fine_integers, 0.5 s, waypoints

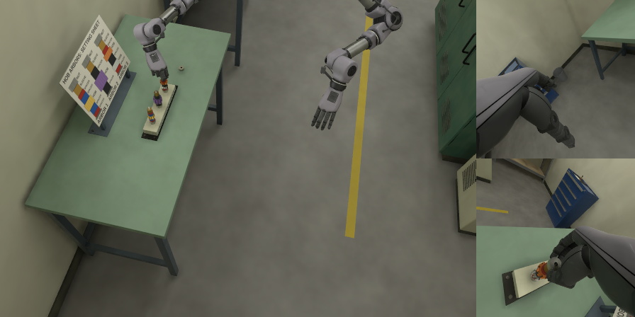R 462 -343 161, -1 -1 -100, 51 86 -1, 23, tips 14 27 124, 22 65 126, 5 65 125, -11 40 60, -27 37 55. L 408 432 305, 0 0 -100, -100 0 0, 96, tips 15 12 123, 26 -105 124, 5 -106 125, -16 -106 122, -40 -102 103. Base. Camera 1473 570 1677, -45 -21 -87, -48 88 3
46239,-34313,16128,-8269,-30229,124,2270,1416,2719,12411,2207,6508,12552,500,6470,12492,-1145,4024,5993,-2708,3734,5489,40779,43213,30500,22213,-22208,11,9600,1504,1198,12309,2592,-10544,12443,500,-10620,12530,-1612,-10633,12168,-3973,-10203,10318,0,0,0

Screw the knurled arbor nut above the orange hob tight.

46302,-34264,16132,-22966,-21409,16,862,1726,4320,12011,2110,5543,12268,500,5785,12227,-1154,4181,5621,-2722,3890,5171,40788,43203,30497,22225,-22215,2,9600,1501,1194,12310,2591,-10540,12445,500,-10616,12531,-1611,-10632,12169,-3972,-10201,10319,38,-18,3
